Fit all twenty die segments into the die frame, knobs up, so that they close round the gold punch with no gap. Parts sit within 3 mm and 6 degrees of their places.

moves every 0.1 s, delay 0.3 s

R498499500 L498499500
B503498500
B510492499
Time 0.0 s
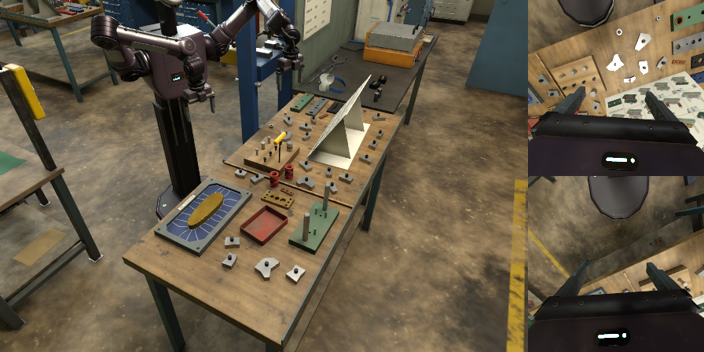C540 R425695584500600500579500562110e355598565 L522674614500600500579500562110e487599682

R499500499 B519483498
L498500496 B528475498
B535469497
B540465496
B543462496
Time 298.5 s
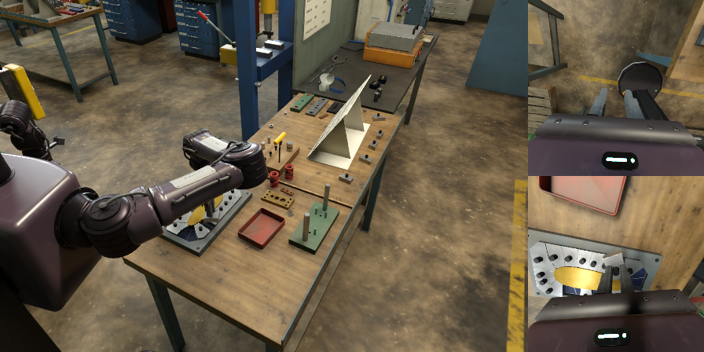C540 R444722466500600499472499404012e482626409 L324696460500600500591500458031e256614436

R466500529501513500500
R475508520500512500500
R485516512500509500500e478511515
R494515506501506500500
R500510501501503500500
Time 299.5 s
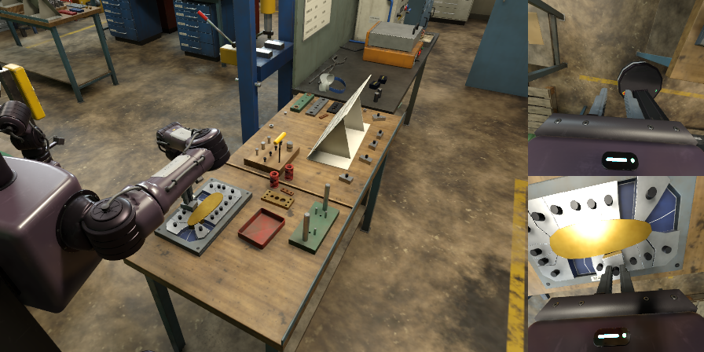C540 R423729485500600500444500417012e461630428 L324696460500600500591500458031e256615435

hold
hold
hold
hold
hold
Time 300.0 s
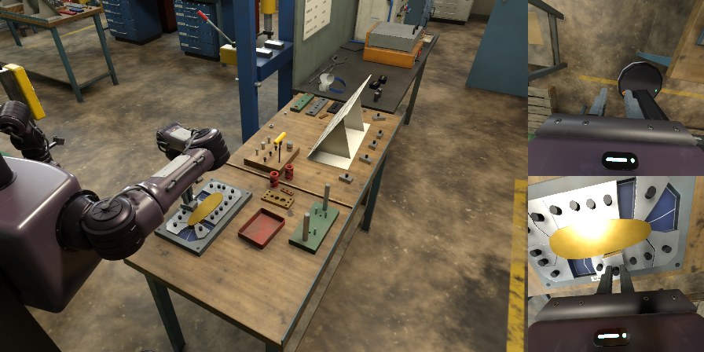C540 R423729485500600500444500417012e461630428 L324696460500600500591500458031e256615435

hold
R501498499501499500500
R501499500503499499500
R500500500504500498500
R500500499504500498500
R500501498503500498500
R501502499502500499500
R501502499
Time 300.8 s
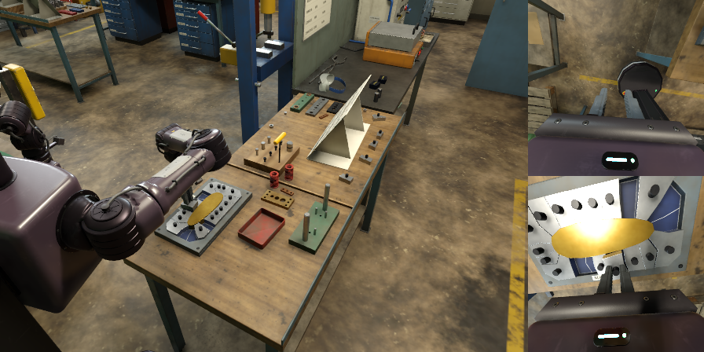C540 R423729486503600505444506417012e462630427 L324696460500600500591500458031e256615435

R501501498
R501500498
R501500498
hold
R501501498
hold
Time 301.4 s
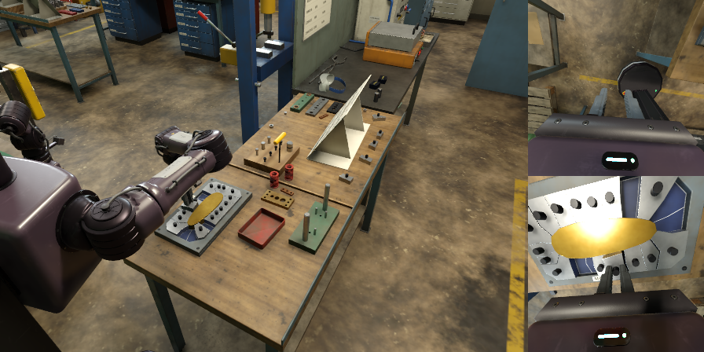C540 R423731486504600507444508417012e462631427 L324696460500600500591500458031e256615435

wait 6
R501500498500501501500
R501499498500503501500
R501499498500503501500
R501498497500503501500
hold
hold
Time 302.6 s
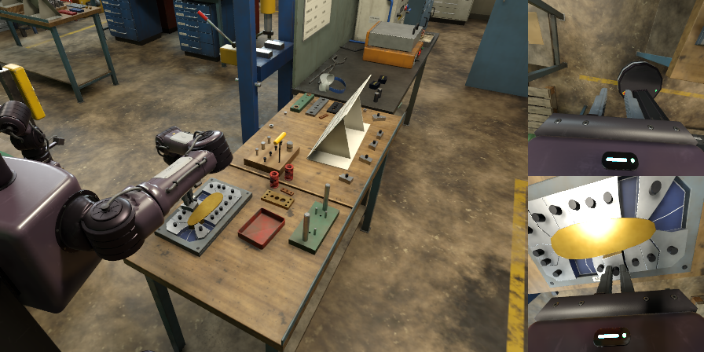C540 R423731486503600507442507419012e463631427 L324696460500600500591500458031e256615435

R500498498
hold
R500498498
R500498498
R500499498
hold
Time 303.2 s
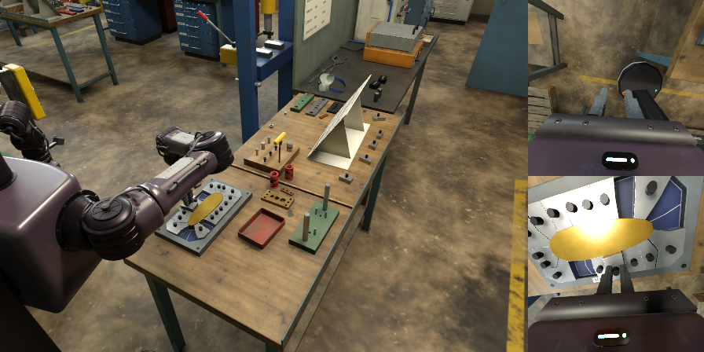C540 R423730485502600507440507420012e463632426 L324696460500600500591500458031e256615435

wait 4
R501498498
R502498497
hold
hold
hold
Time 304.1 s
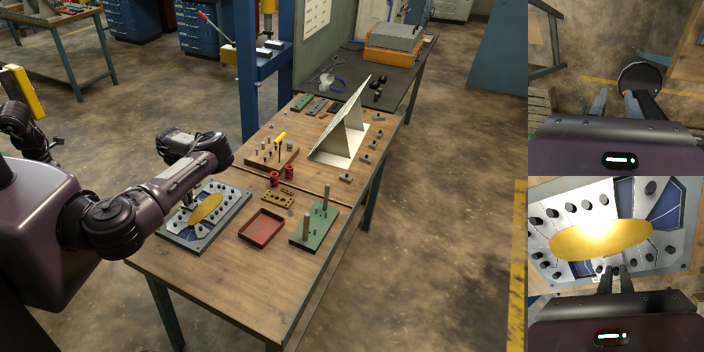C540 R423731485502600507440507420012e464632426 L324696460500600500591500458031e256615435

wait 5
R501499497
R501499496
R501499496499500500500
hold
R501500497498500500500
R501500497497500501500
R502501498497500502500
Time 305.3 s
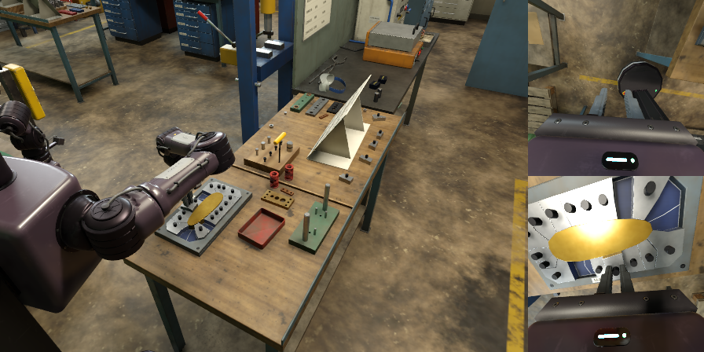C540 R423731485502600507440507420012e464632426 L324696460500600500591500458031e256615435

R502501498497500501500
R502501498497500501500
R502501498
R502501498499500500500
R502501498
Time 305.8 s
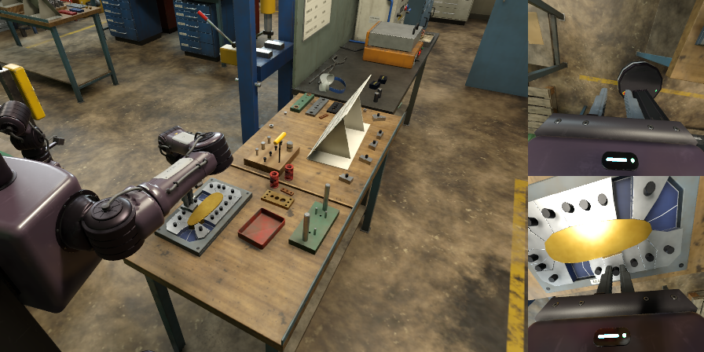C540 R423732485499600502440501420012e462633427 L324696460500600500591500458031e256615435

R502501498
hold
hold
hold
hold
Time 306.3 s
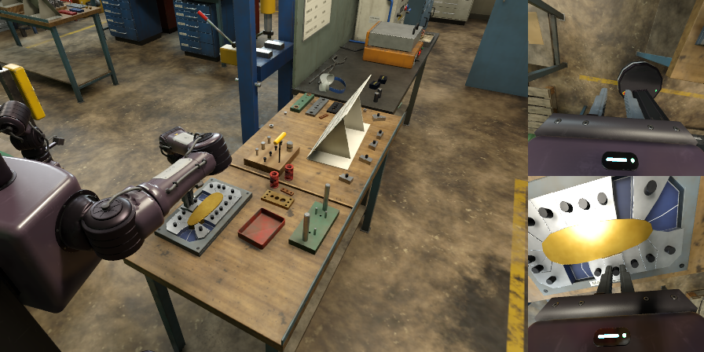C540 R423733485499600501440500420012e462633427 L324696460500600500591500458031e256615435

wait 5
R502500498
R502501498
R502502498
R502502498
R503501498
R503501498
R502501498
R502502498
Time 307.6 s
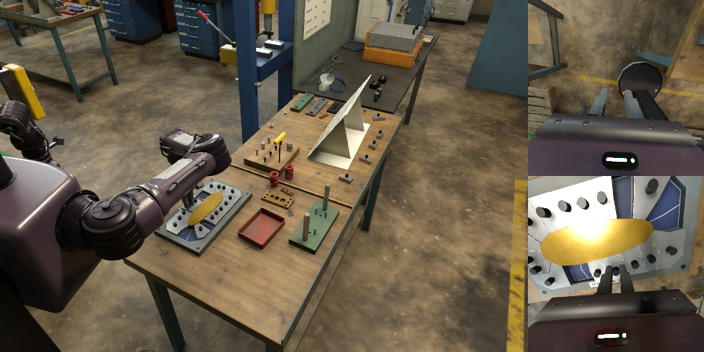C540 R423734485499600501440500420012e461634427 L324696460500600500591500458031e256615435

R503502499
R503501499
hold
R502500498500500500500
hold
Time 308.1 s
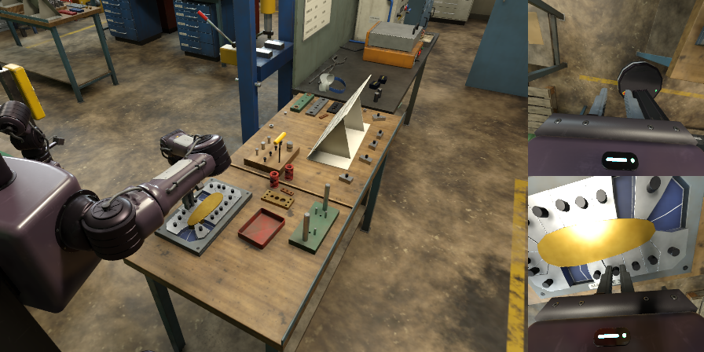C540 R423735485499600501440500420012e461635428 L324696460500600500591500458031e256615435

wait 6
R501498499
hold
hold
hold
hold
hold
R500498498
hold
R500499498500500500515
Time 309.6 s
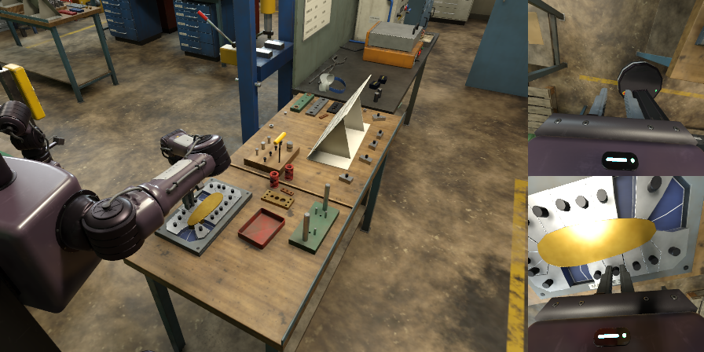C540 R423735485499600500440500420012e461635428 L324696460500600500591500458031e256615435

R501499498500500500507
hold
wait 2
R500500499
R500498499
R501491499
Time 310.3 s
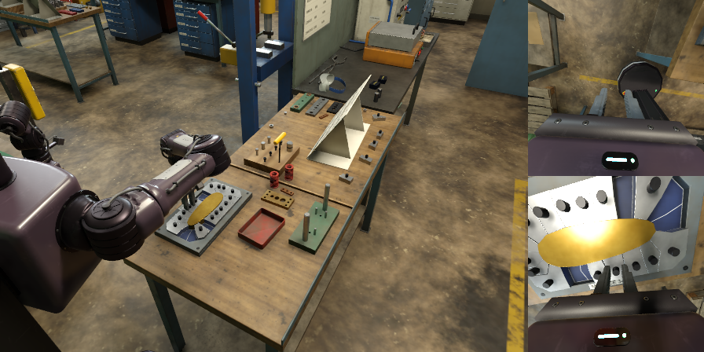C540 R423735485499600500440500420019e461635428 L324696460500600500591500458031e256615435

R504481498
R509470494
R516463488499500499500e513474491
R527467481498500498500e516471486
R536476474498500497505e520475481
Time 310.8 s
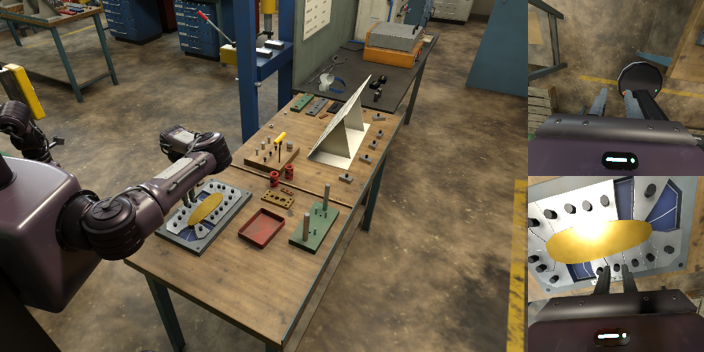C540 R425727484499600500440500420019e464631426 L324696460500600500591499458031e256615435

R539482470498500497500
R538482471498500497510e521484476
R540484470497500497500e517480476
R540482471497500497506
R540481471497500497500e517487473
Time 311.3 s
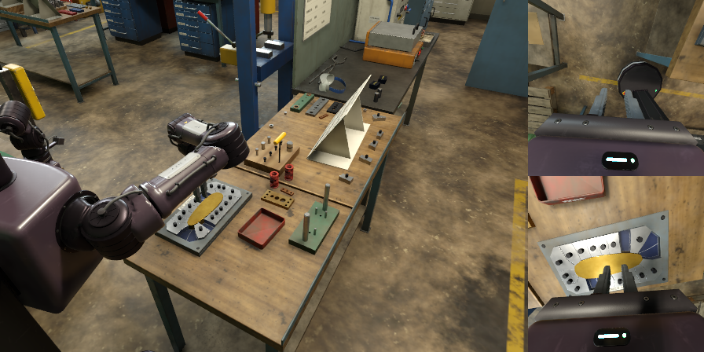C540 R444714471504600497440500420029e476618414 L324696460500600500591500458031e256615435

R540482471497500497505
R540482473498500497500
R539483473498500497500e511490474
R539481473497500497500e507485475
R537480474497500497500
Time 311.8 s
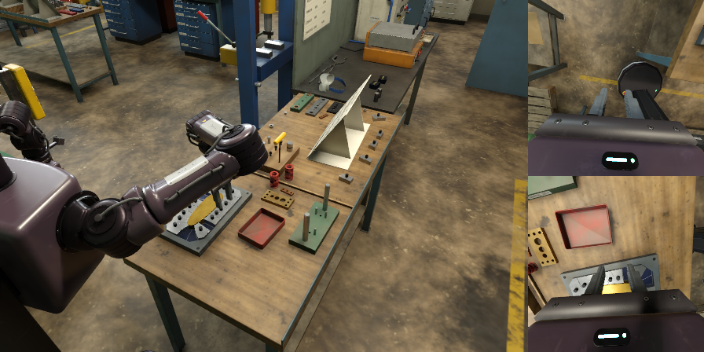C540 R466704456509599493440500420040e487611397 L324696460500600500591500458031e256615435

R530483476498500497500
R523487480498500497500e502493483
R516491486e498490491
R510493491
hold
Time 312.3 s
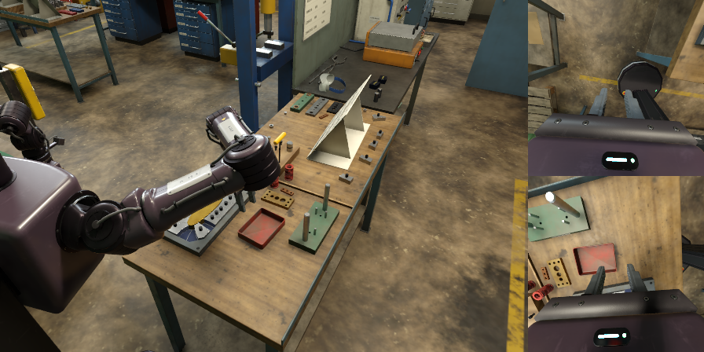C540 R484695443514598489440500420040e491606382 L324696460500600500591500458031e256615435

R501499498500500499500
hold
hold
hold
hold
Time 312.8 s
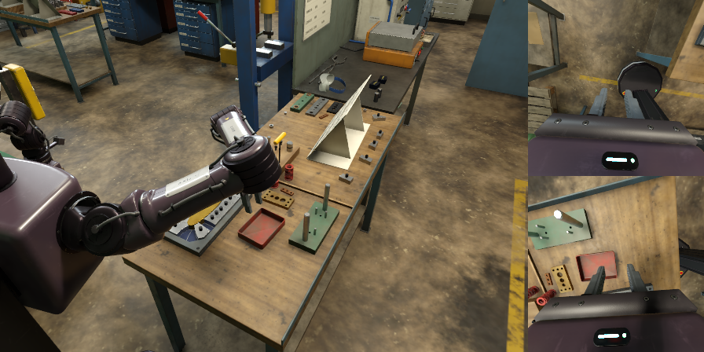C540 R487693441515598489440500420040e491605380 L324696460500600500591500458031e256615435

hold
R498500499
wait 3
R500499499 B499499500
B498494501
B495487502
B493481504
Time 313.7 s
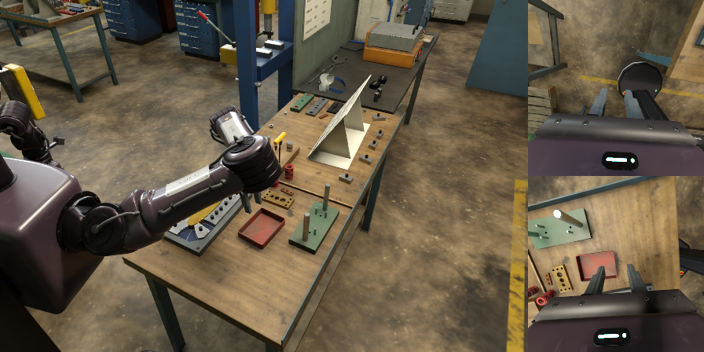C540 R487693441515598489440500420040e491605380 L324696460500600500591500458031e256615435

B490475505
B488469505
B486463506
B484458507
B482454508
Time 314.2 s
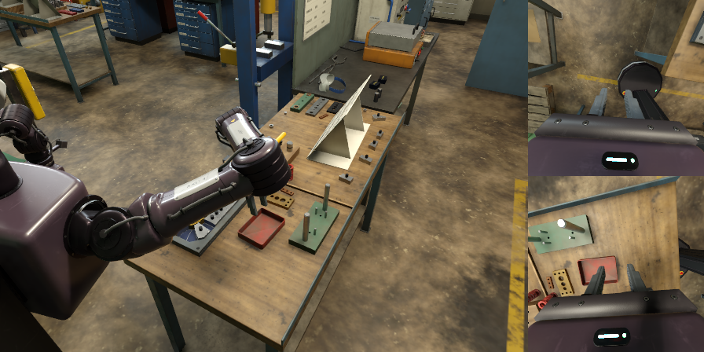C540 R494693437516598489441500419040e501605374 L331696454501600500591499460031e265615426

B480450509
B479446510
B478442511
B477440511
R501500499 B476438511
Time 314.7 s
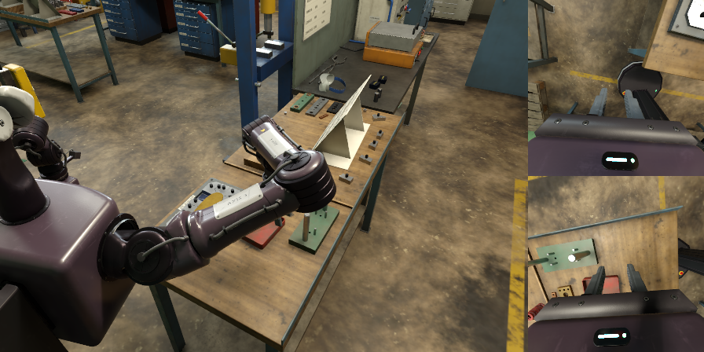C540 R514693425516598489444500417040e524605363 L350696437501600500593499462031e286615407

B475436511
B475435511
B476436512
B476437512
B476437511
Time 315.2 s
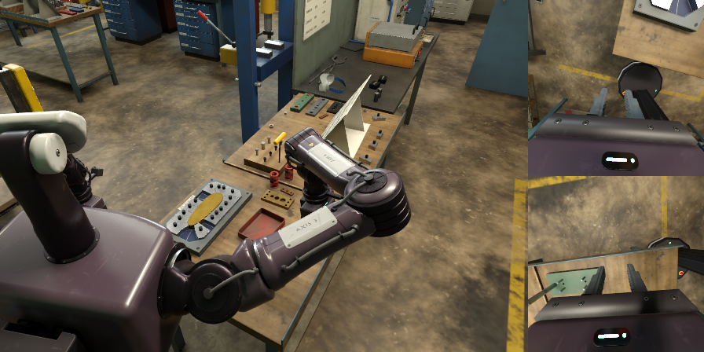C540 R541693410516598490448500415040e554605348 L377696415500600500594500466031e315615382

B477439510
B478442510
B479445510
B480449510
B481453509
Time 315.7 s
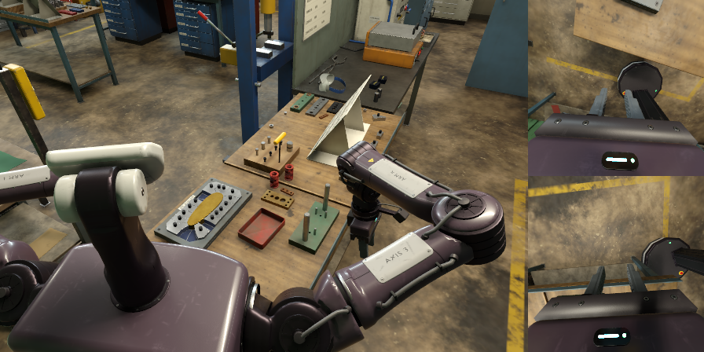C540 R570693397517598491451500413040e585605336 L406696395500600500596500471031e344615359

B483458507
B486463506
B488469506
B490474505
B492480503
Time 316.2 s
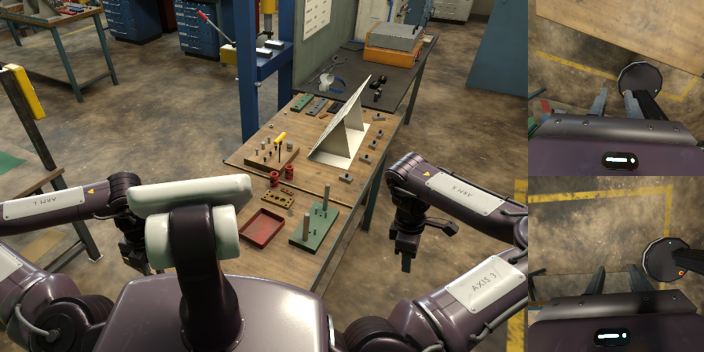C540 R592693387517598491454500411040e607605327 L428695379500600500596500474031e367615343

B495487502
B497494502
hold
hold
hold
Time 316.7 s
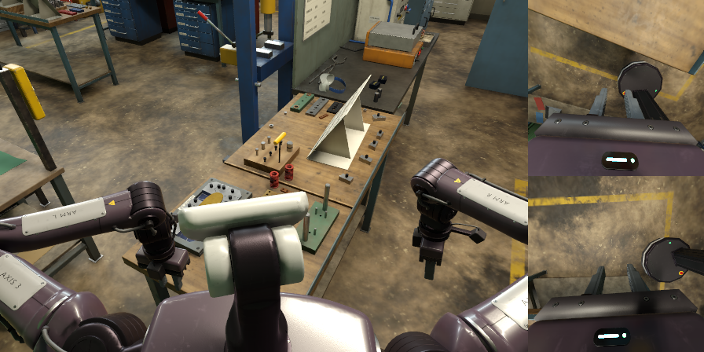C540 R602694383517598492456500410040e616605324 L438695373500600500597500475031e375615337

hold
hold
hold
hold
hold
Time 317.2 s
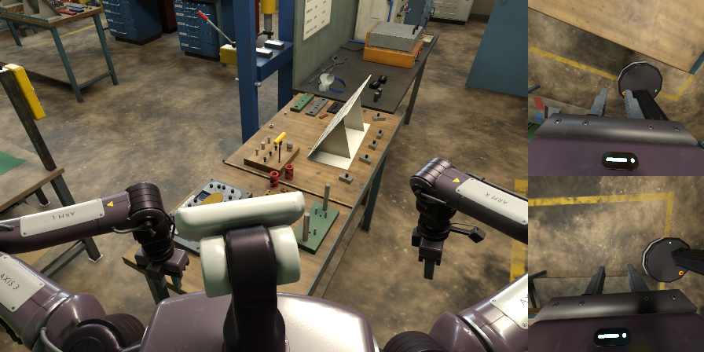C540 R601693384517598491456500410040e616605324 L437696373500600500597500475031e375615337

hold
hold
hold
B502496500
B506487500
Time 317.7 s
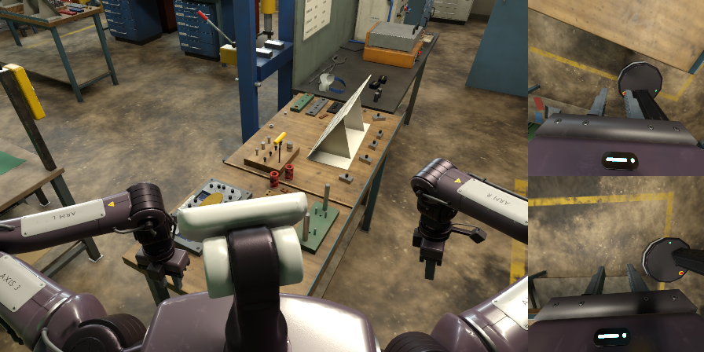C540 R601693383517598492456500410040e616605324 L437696373500600500597500475031e375615337

B510477500
B514468499
B517460499
B520453499
B523447499
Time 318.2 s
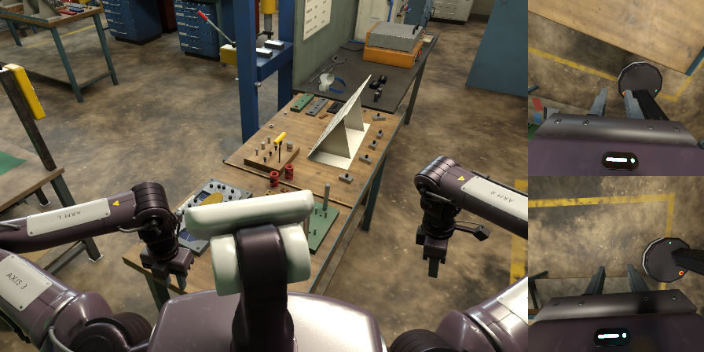C540 R607693386518598492456500410040e625605327 L444696375501600500597499475031e385615340

B525444499
B525441499
B525441499
B525442499
B525444499
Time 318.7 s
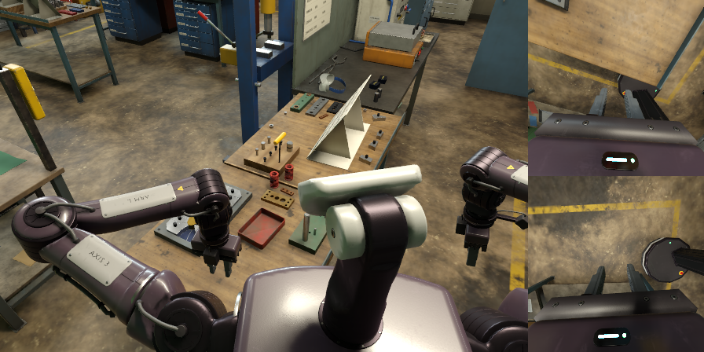C540 R638693396517598491455500411040e656605337 L474696386500600500597500475031e415615351

B523448499
B520454499
B517461499
B513469499
B509478500
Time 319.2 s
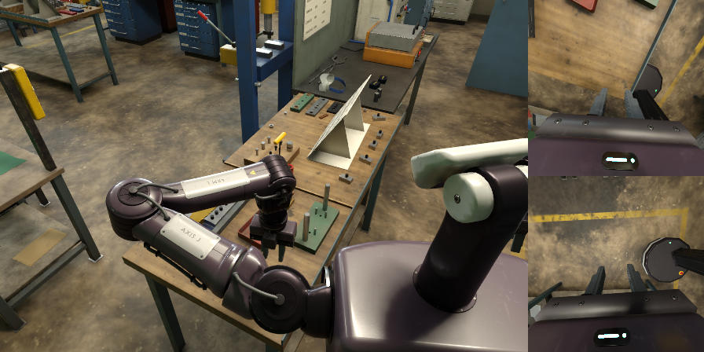C540 R671694406517598491455500411040e687605347 L507696397500600500597500474031e446615362

B505487500
B503495500
B504499500
B509499500
B514497500
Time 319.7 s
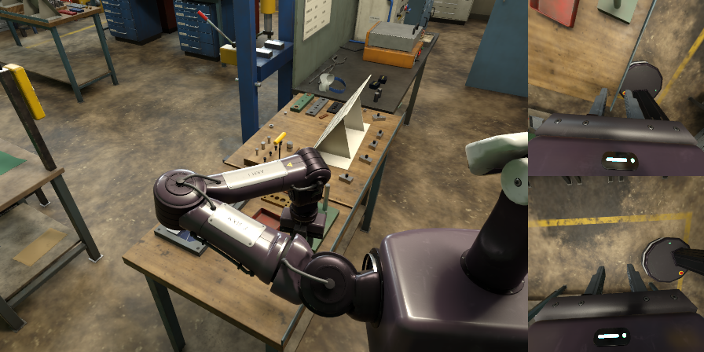C540 R685694410517598491455500411040e698605351 L521696402500600500597500474031e457615365

B519495500
B524493500
B529492500
B533492500
B537491500
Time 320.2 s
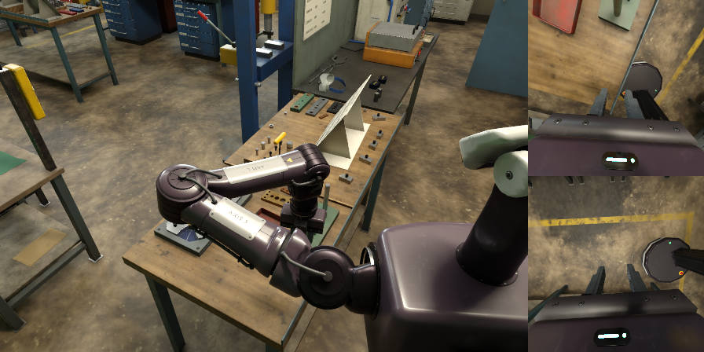C540 R686693417517598491455500411040e701605360 L522696409500600500597500474031e460615375

B540490501
B543490501
B546489500
B549488500
B550487500
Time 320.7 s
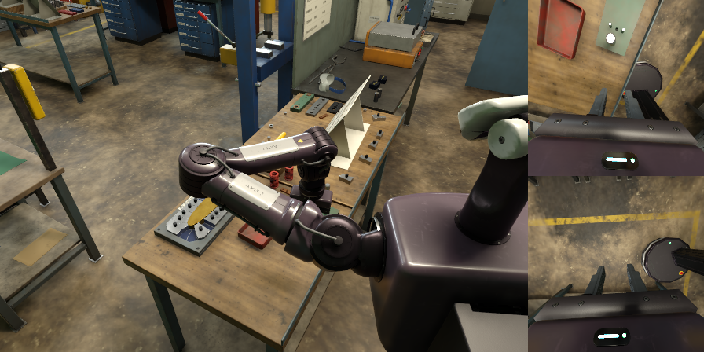C540 R693693437517598491455500411040e708605380 L529696428500600500597500475031e467615395

B551487500
B552487501
B552487501
B551487500
B550488500
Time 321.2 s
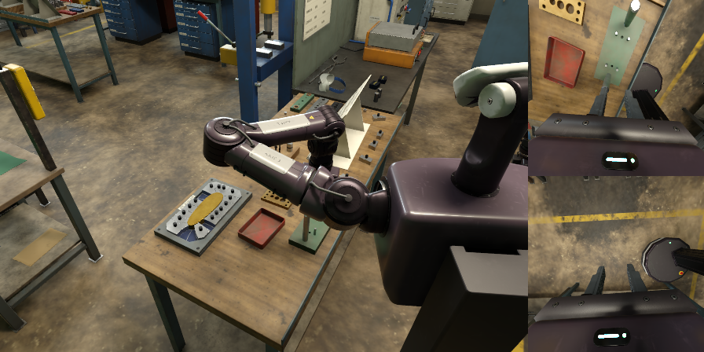C540 R702693464517598491455500411040e717605408 L538696455500600500597500474031e476615422

B549488500
B547488500
B545489501
B542490501
B539490500
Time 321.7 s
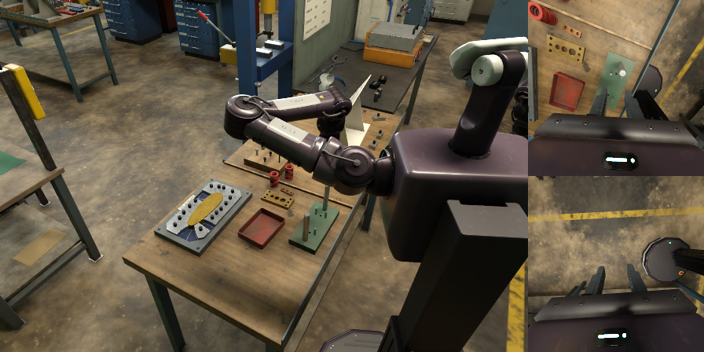C540 R711693492517598491455500411040e726605435 L547696483500600500597500475031e485615449

B535491500
B531492500
B526493500
B521495500
B517496500
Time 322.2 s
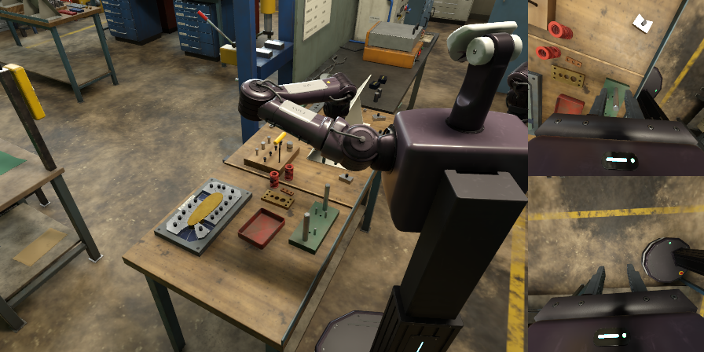C540 R718694514517598491455500411040e733605455 L554696504500600500597500475031e492615469

B512497500
B507498500
hold
hold
hold
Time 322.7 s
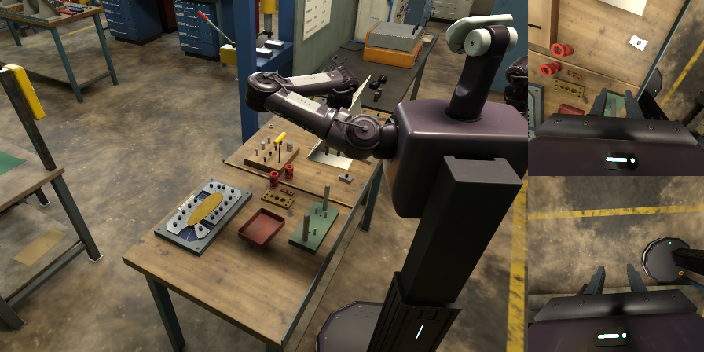C540 R721693523517598491455500411040e736605463 L557696514500600500597500475031e495615477

hold
hold
hold
hold
hold
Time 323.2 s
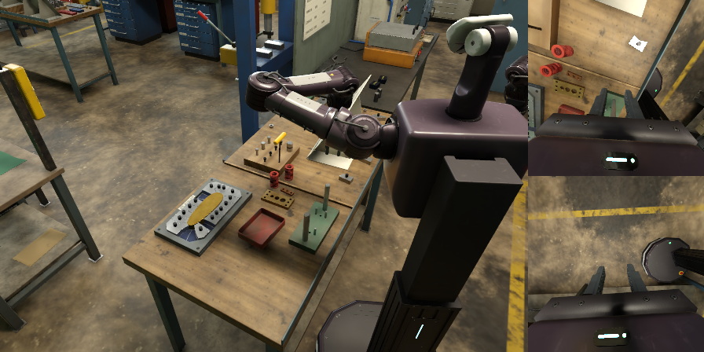C540 R721693523517598491455500411040e736605464 L557696514500600500597500475031e495615478

hold
hold
L502502500500504500500
L505505502500508500500e506493507
L507508505500512500500
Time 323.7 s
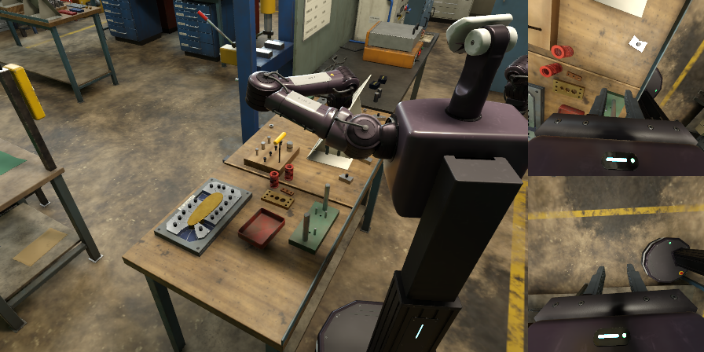C540 R721693523517598491455500411040e736605464 L558696514500600500597500475031e495615478

L508510507500516500500e510492514
L509513506500518500500
L510513506501518500500
L510513506501518500500
L510512506500518500500
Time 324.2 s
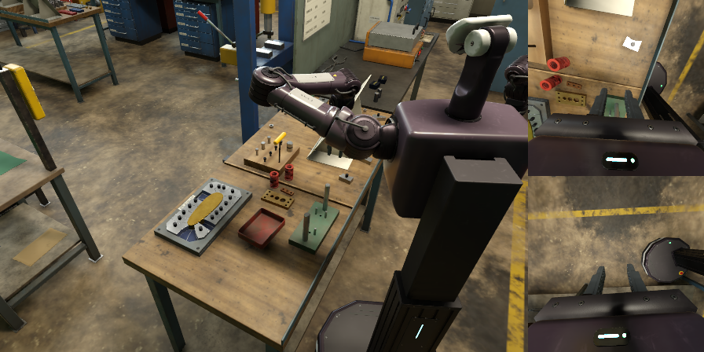C540 R721693523517598491455500411040e736605464 L561700517500600500589500454031e499612484

L510512506500518500500
L511512506500518499500
L510512506500518499500
L510512506501518500500
L510512507501518500500
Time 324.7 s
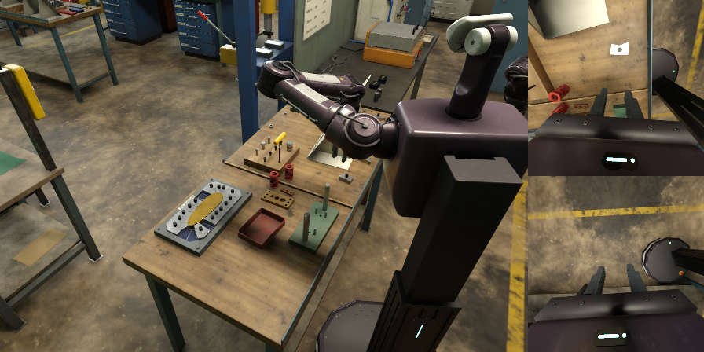C540 R721693523517598491455500411040e736605464 L567707521500600500568500426031e505612492

L510512508500518500500
L509514508500518500500
L509516508500518499500
L509517508500518499500
L507519507500518500500
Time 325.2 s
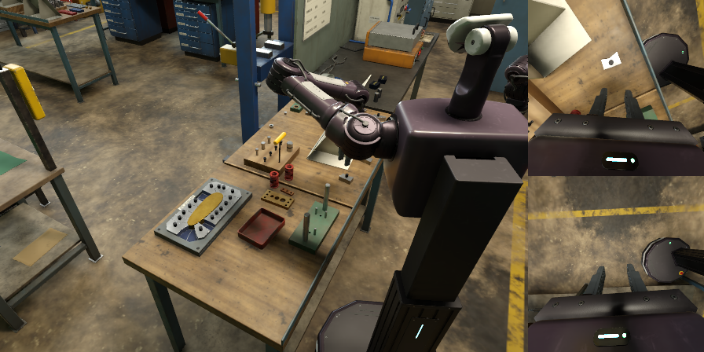C540 R721693523517598491455500411040e736605464 L573715525500600500538500407031e513613499

L507524507501518500500
L508529507501517500500
L507529506500514500500e513521512
L504526505500511499500e506526507
L501519503501508499500e502521504
